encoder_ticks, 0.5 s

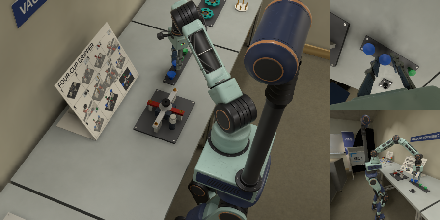R joints 33 57 -28 80 30 51 64, 402 -455 56, 0 0 -100, 72 -69 0, 37. Torso joints 387. Base. Camera -70 937 1424, 23 -61 -76, -92 -39 4
2428,2693,1731,2958,2390,2626,2777,37,387,0,0,2048

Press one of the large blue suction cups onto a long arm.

2322,2523,1692,3137,2347,2619,2807,26,387,0,0,2048
